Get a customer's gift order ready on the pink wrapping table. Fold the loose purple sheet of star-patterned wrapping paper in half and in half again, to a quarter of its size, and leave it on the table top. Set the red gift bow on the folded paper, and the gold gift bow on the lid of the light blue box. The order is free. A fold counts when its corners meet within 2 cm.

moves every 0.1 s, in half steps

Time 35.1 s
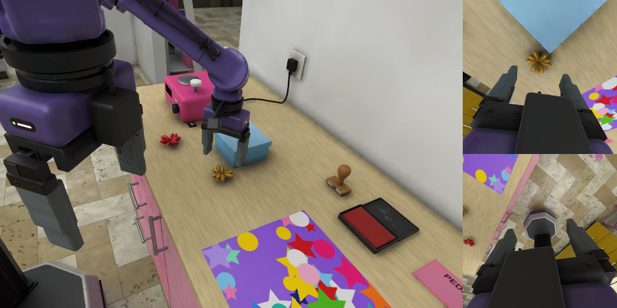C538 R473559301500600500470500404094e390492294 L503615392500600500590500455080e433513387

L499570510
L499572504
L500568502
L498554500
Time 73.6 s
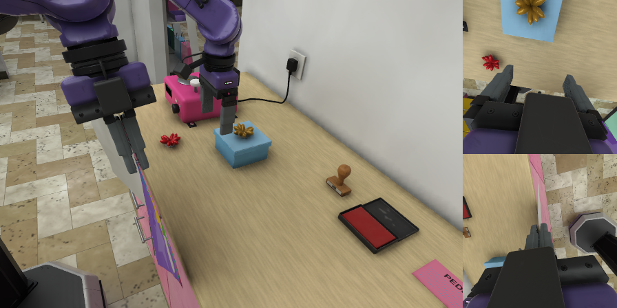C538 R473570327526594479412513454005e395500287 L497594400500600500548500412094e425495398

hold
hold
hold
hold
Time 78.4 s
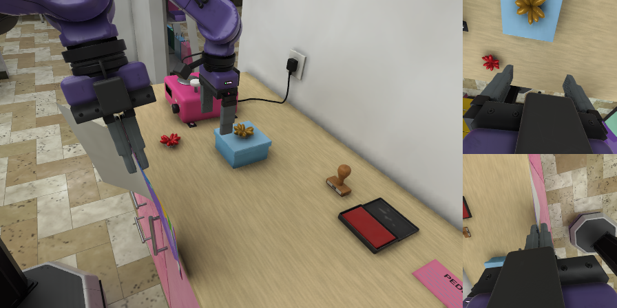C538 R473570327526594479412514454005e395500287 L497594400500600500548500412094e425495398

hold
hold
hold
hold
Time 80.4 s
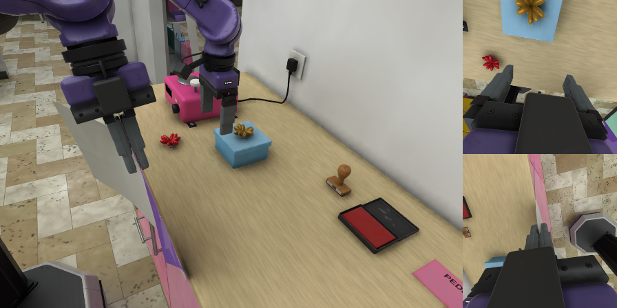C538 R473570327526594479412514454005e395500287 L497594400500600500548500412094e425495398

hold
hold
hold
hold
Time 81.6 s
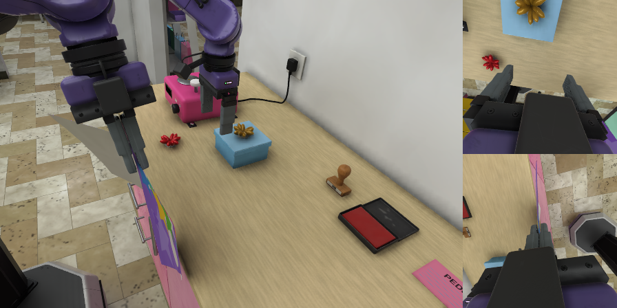C538 R473570327526594479412513454005e395500287 L497594400500600500548500412094e425495398

hold
hold
hold
hold
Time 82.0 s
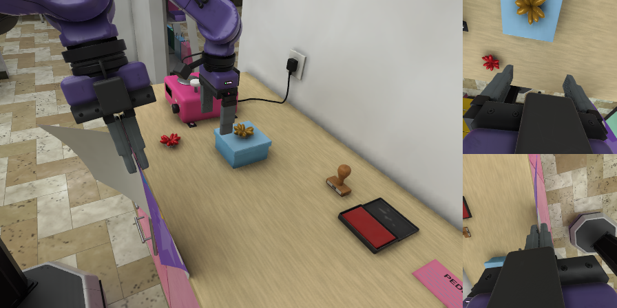C538 R473570327526594479412513454005e395500287 L497594400500600500548500412094e425495398

hold
hold
hold
hold
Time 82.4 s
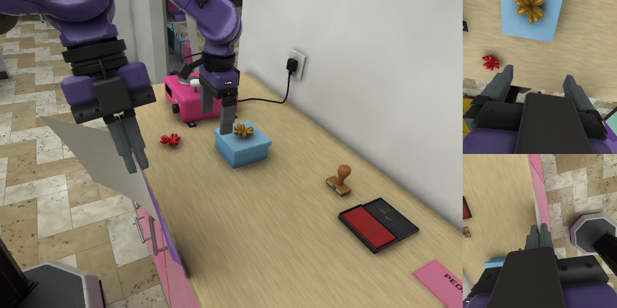C538 R473570327526594479412513454005e395500287 L497594400500600500548500412094e425495398

hold
hold
hold
hold
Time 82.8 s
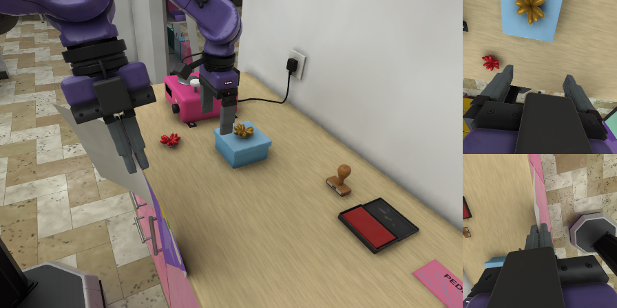C538 R473570327526594479412513454005e395500287 L497594400500600500548500412094e425495398

hold
hold
hold
hold
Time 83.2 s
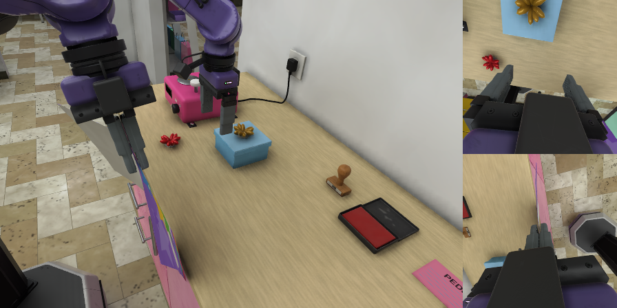C538 R473570327526594479412513454005e395500287 L497594400500600500548500412094e425495398

hold
hold
hold
hold
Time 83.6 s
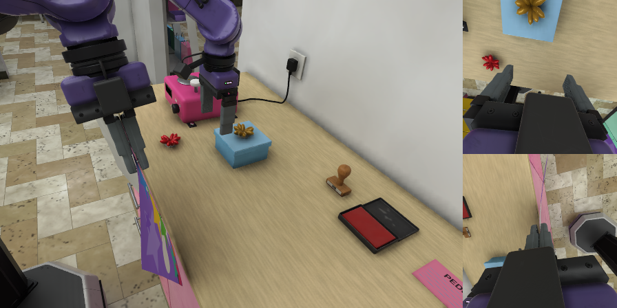C538 R473570327526594479412513454005e395500287 L497594400500600500548500412094e425495398

hold
hold
hold
hold
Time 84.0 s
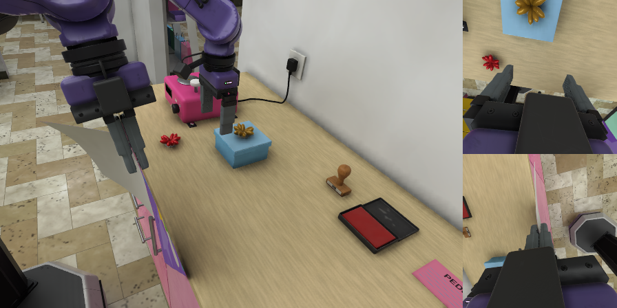C538 R473570327526594479412513454005e395500287 L497594400500600500548500412094e425495398

hold
hold
hold
hold
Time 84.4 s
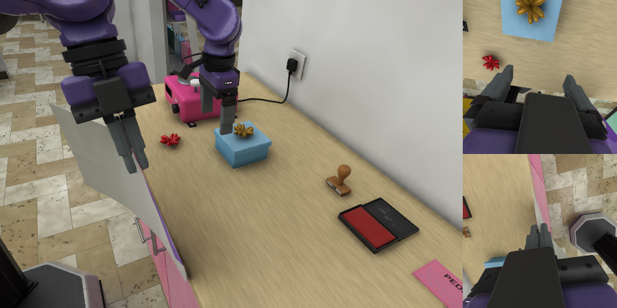C538 R473570327526594479412513454005e395500287 L497594400500600500548500412094e425495398

hold
hold
hold
hold
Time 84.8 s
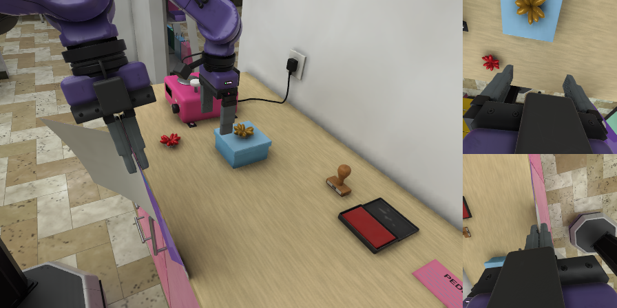C538 R473570327526594479412513454005e395500287 L497594400500600500548500412094e425495398

hold
hold
hold
hold
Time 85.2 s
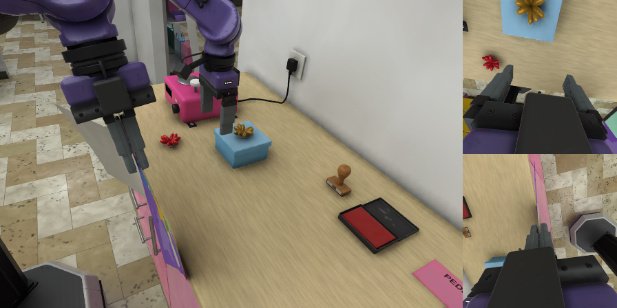C538 R473570327526594479412513454005e395500287 L497594400500600500548500412094e425495398

hold
hold
hold
hold
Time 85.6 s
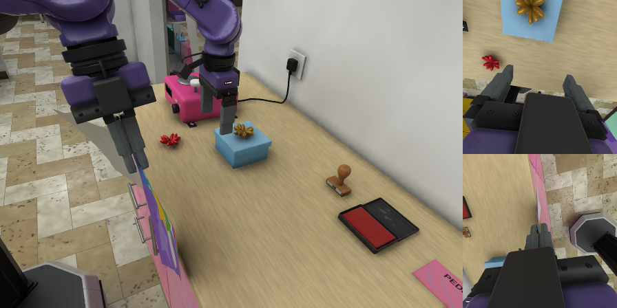C538 R473570327526594479412513454005e395500287 L497594400500600500548500412094e425495398

hold
hold
hold
hold
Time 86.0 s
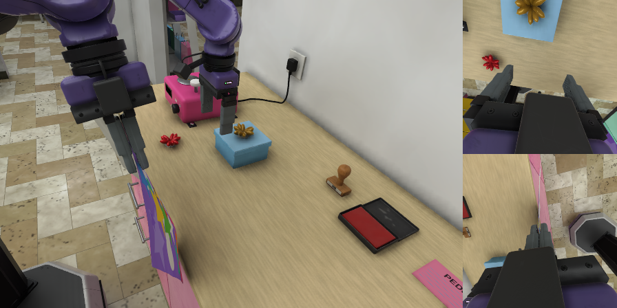C538 R473570327526594479412513454005e395500287 L497594400500600500548500412094e425495398

hold
hold
hold
hold
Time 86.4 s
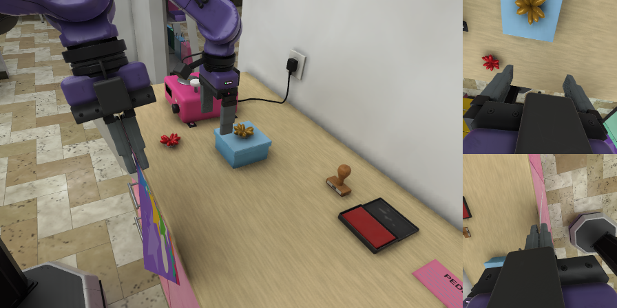C538 R473570327526594479412513454005e395500287 L497594400500600500548500412094e425495398

hold
hold
hold
hold
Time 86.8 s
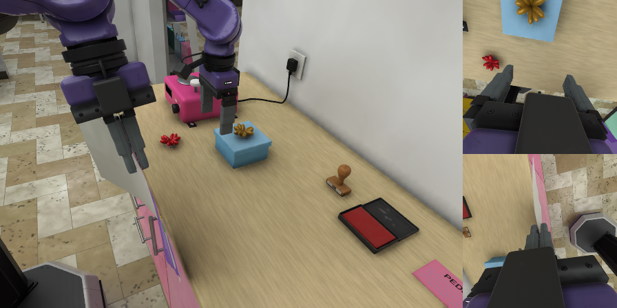C538 R473570327526594479412513454005e395500287 L497594400500600500548500412094e425495398

hold
hold
hold
hold
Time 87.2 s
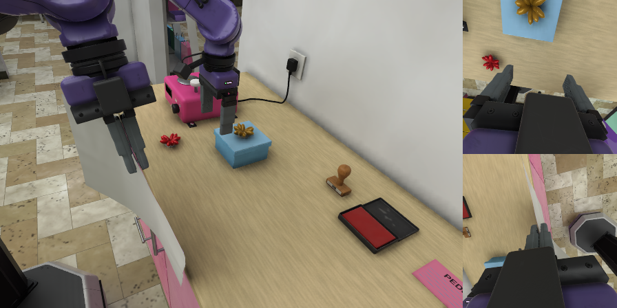C538 R473570327526594479412514454005e395500287 L497594400500600500548500412094e425495398

hold
hold
hold
hold
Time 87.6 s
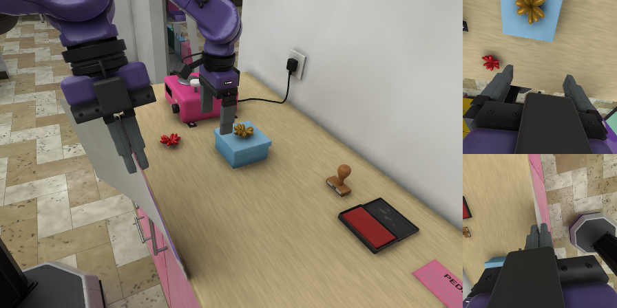C538 R473570327526594479412513454005e395500287 L497594400500600500548500412094e425495398

hold
hold
hold
hold
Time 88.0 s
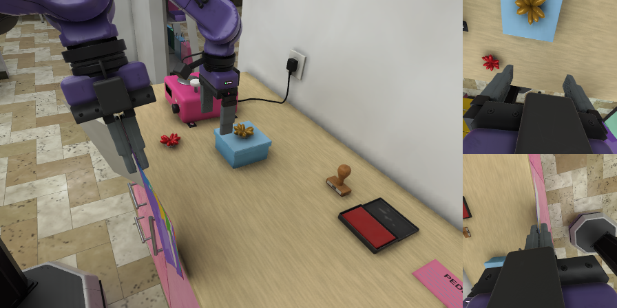C538 R473570327526594479412513454005e395500287 L497594400500600500548500412094e425495398

hold
hold
hold
hold
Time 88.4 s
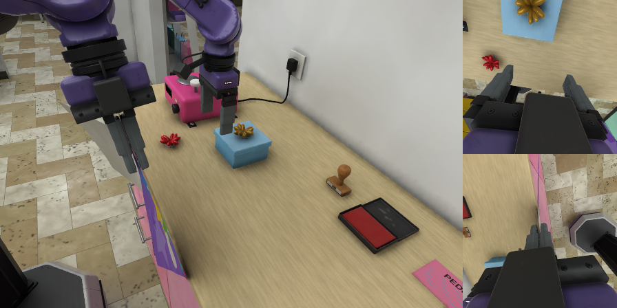C538 R473570327526594479412513454005e395500287 L497594400500600500548500412094e425495398

hold
hold
hold
hold
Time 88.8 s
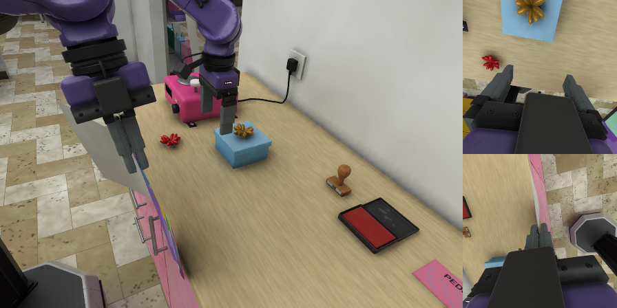C538 R473570327526594479412513454005e395500287 L497594400500600500548500412094e425495398

hold
hold
hold
hold
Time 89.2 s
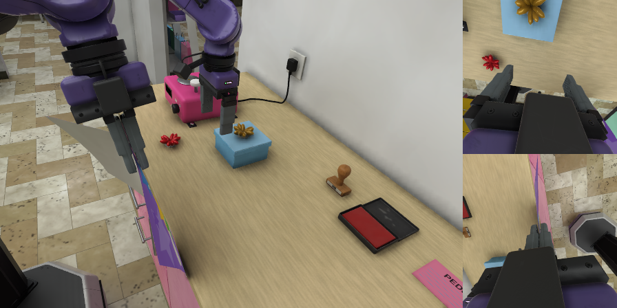C538 R473570327526594479412513454005e395500287 L497594400500600500548500412094e425495398

hold
hold
hold
hold
